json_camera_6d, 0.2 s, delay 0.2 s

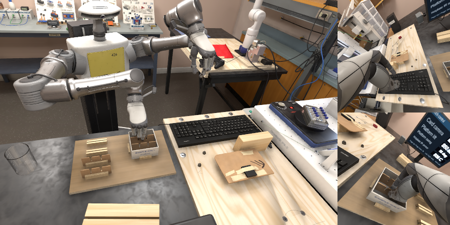R -113 102 813, -5 82 57, 22 56 -80, 0, tips 17 38 134, 18 55 135, 7 48 68, -11 46 61. L 117 -160 775, -10 77 62, -64 -53 56, 9, tips 16 -32 134, 17 -69 135, 7 -47 81, -11 -43 72. Base. Camera 657, 9 -78 -62
{"right": {"position": [-0.113, 0.102, 0.813], "rotation": [0.973, -0.086, 0.213, 0.224, 0.562, -0.796], "gripper": 0.000, "thumb": [0.017, 0.038, 0.134], "index": [0.018, 0.055, 0.135], "middle": [0.007, 0.048, 0.068], "ring": [-0.011, 0.046, 0.061]}, "left": {"position": [0.117, -0.160, 0.775], "rotation": [-0.763, 0.347, -0.546, -0.640, -0.529, 0.558], "gripper": 0.009, "thumb": [0.016, -0.032, 0.134], "index": [0.017, -0.069, 0.135], "middle": [0.007, -0.047, 0.081], "ring": [-0.011, -0.043, 0.072]}, "base": [0.000, 0.000, 0.000]}

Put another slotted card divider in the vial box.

{"right": {"position": [-0.113, 0.102, 0.813], "rotation": [0.973, -0.086, 0.214, 0.224, 0.562, -0.796], "gripper": 0.008, "thumb": [0.016, 0.034, 0.134], "index": [0.017, 0.066, 0.135], "middle": [0.007, 0.047, 0.077], "ring": [-0.011, 0.044, 0.068]}, "left": {"position": [0.118, -0.160, 0.775], "rotation": [-0.763, 0.348, -0.545, -0.640, -0.529, 0.558], "gripper": 0.009, "thumb": [0.015, -0.033, 0.134], "index": [0.016, -0.069, 0.135], "middle": [0.006, -0.047, 0.080], "ring": [-0.011, -0.043, 0.071]}, "base": [0.000, 0.000, 0.000]}
